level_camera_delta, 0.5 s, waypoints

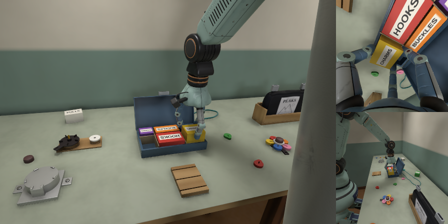R 91 326 560, -1 100 5, -25 -5 97, 52, tips 0 -48 146, 22 16 151, -21 16 151. Base. Camera 386, 2 44 90, 100 -4 0

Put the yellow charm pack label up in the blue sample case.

R500506500500500500485t500511498i499494499m501494499
